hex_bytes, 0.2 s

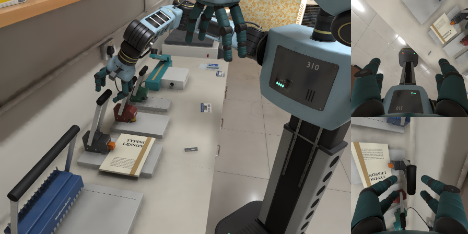R -216 400 750, -52 85 12, -83 -53 18, 46, tips 19 -32 131, 19 31 131, -19 32 131, -19 -32 131. L 81 177 543, 0 100 0, -54 0 84, 112, tips 19 66 131, 19 -66 131, -19 -66 131, -19 66 131. Camera 690, 0 56 83, 100 0 0

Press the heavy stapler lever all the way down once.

8037E29C6800800800948800800800800800800800800800800800800800800800800800800000800800800800800800800800800800800800
